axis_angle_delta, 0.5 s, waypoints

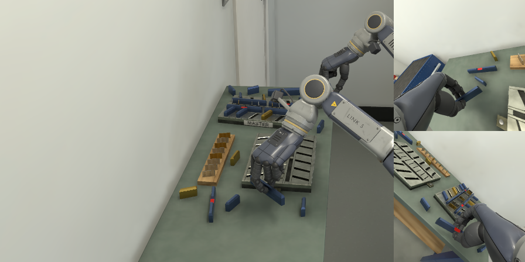R 344 -257 74, 8 1 -100, 98 18 8, 5, tips 15 35 125, 24 54 126, 6 55 125, -10 43 56, -22 41 51. L 466 296 75, 6 5 -100, -70 -71 -8, 5, tips 15 -36 124, 23 -56 125, 6 -57 125, -11 -42 56, -22 -42 51. Base. Camera 305 1344 759, 26 -85 -45, -97 -25 -8

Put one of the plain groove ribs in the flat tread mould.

right position: -0.1 0.0 0.1; rotation: 0.75 0.63 0.19 0.1; gripper: 0.0; thumb: 0.1 1.3 -0.4; index: -0.2 -0.7 -0.2; middle: -0.1 -0.5 -0.3; ring: 0.0 0.0 0.0; little: 0.0 0.0 0.0
left position: 1.3 -11.9 0.6; rotation: 0.09 0.00 -1.00 32.7; gripper: 0.0; thumb: 0.1 -1.2 -0.4; index: 0.0 0.5 -0.3; middle: 0.0 0.6 -0.2; ring: 0.0 0.0 0.0; little: 0.0 0.0 0.0
base: 0.0 0.0 0.0
